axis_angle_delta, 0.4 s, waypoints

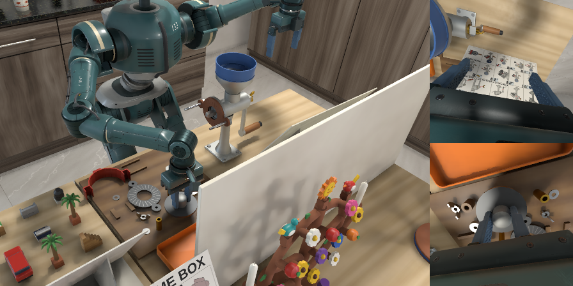R 569 -227 851, -1 0 -100, 0 -100 0, 32. L 441 264 1150, 0 0 -100, 0 100 0, 110. Base. Camera 1192 -697 1682, -58 54 -62, 64 77 7

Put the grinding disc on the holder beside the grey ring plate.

right position: -0.1 0.1 -3.8; rotation: -0.57 0.13 0.81 0.2; gripper: 0.0
left position: 0.0 0.0 0.0
